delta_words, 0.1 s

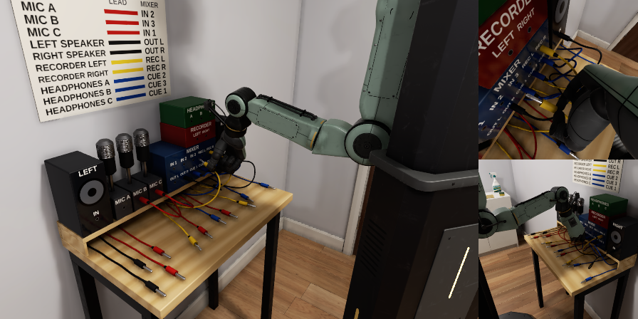R -76 423 880, -53 82 -23, 41 48 77, 0, tips 22 46 128, 25 66 130, 8 54 75, -14 52 67. Base. Camera 539, 1 39 92, 100 -2 0

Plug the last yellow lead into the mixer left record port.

R right 4 down 11 away 31 cw 10 tipleft 2t502509496i502493496m500500500r500500500 B500500500
